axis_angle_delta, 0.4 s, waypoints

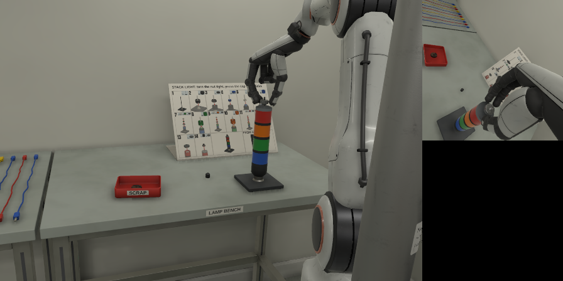R 584 -296 277, 1 -1 -100, 96 27 0, 30, tips 21 41 176, 34 92 178, 9 92 178, -14 57 94, -30 56 85. Camera -215 487 461, 77 -57 -28, -58 -81 4

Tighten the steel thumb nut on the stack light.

position: 0.0 -0.1 0.0; rotation: 0.02 0.02 1.00 33.3; gripper: 2.4; thumb: 0.0 0.4 0.0; index: 0.0 -0.3 0.0; middle: 0.0 -0.2 0.0; ring: 0.0 0.0 -0.1; little: 0.0 0.1 -0.1
